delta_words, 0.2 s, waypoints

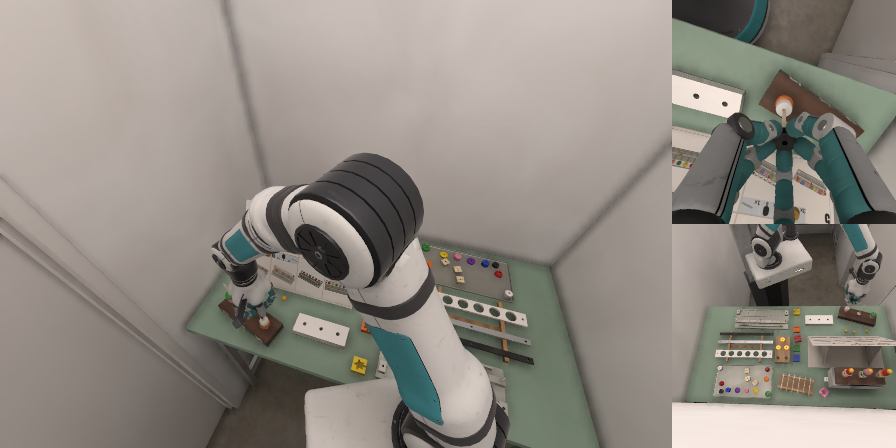R -215 709 367, 0 100 1, -59 -1 81, 18, tips 0 -17 146, 17 -6 146, 11 14 146, -10 14 146, -15 -5 146. Base. Camera 877, 0 72 70, 100 0 0

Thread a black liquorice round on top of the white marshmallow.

R down 7 close 15t500510495i485505492m492487492r509489493l513503493 B500500500
